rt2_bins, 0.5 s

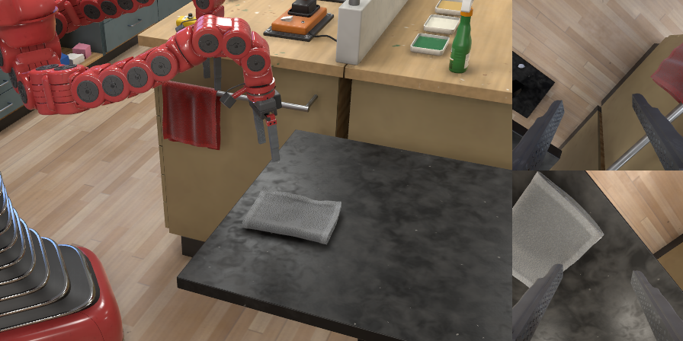R 586 -519 888, 14 -1 -99, 4 100 0, 80. L 592 -106 891, 0 0 -100, 0 100 0, 80. Camera -1 -1878 1702, 33 80 -51, 93 -38 0

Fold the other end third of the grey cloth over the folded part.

1 128 128 128 128 128 128 0 128 128 128 128 128 128 0
